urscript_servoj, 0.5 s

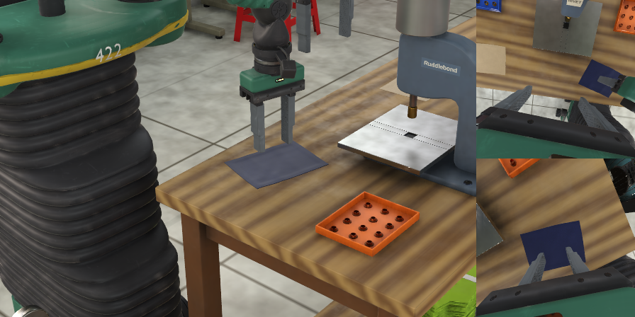R joints -26 64 35 74 -39 54 81, 431 195 831, 0 0 -100, -21 -98 0, 50. L joints 28 19 -3 117 1 44 -32, 384 391 967, 0 0 -100, 0 -100 0, 110. Torso joints 646. Camera 1358 -740 1501, -65 59 -47, 69 73 -3
servoj([-0.4601, 1.1251, 0.6092, 1.2848, -0.6890, 0.9353, 1.4159]) # right
rq_move(139) # right
servoj([0.4940, 0.3296, -0.0516, 2.0442, 0.0240, 0.7682, -0.5598]) # left
rq_move(0) # left
set_torso([0.646])

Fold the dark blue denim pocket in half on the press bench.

servoj([-0.4696, 1.1595, 0.5974, 1.2556, -0.6933, 0.9256, 1.4080]) # right
servoj([0.4942, 0.3267, -0.0517, 2.0446, 0.0237, 0.7710, -0.5600]) # left
